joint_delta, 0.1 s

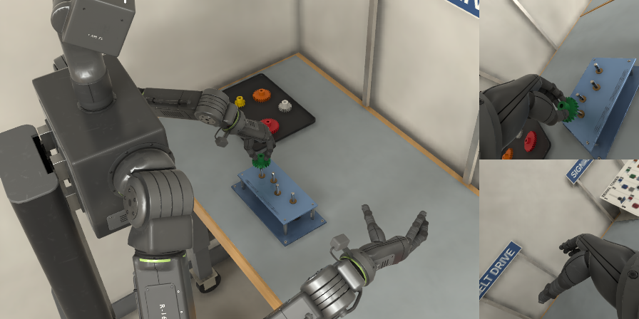R joints -24 34 40 128 82 -35 64, 441 -366 384, 63 78 2, 77 -63 -7, 81, tips 13 -10 103, 18 89 104, 3 89 105, -11 90 102, -24 88 86. L joints 13 41 -42 126 17 -70 36, 426 124 128, 4 -1 -100, -94 34 -5, 12, tips 13 -27 104, 20 -51 105, 5 -51 105, -9 -35 47, -18 -35 42. Torso joints 891. Base. Camera -86 -937 1275, 28 66 -70, 88 -46 -8

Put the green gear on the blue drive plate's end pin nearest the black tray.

R500500500500499500500500 L494499494499497508497488t501490497i499505498m500505498r500500500l500500500 B500500500
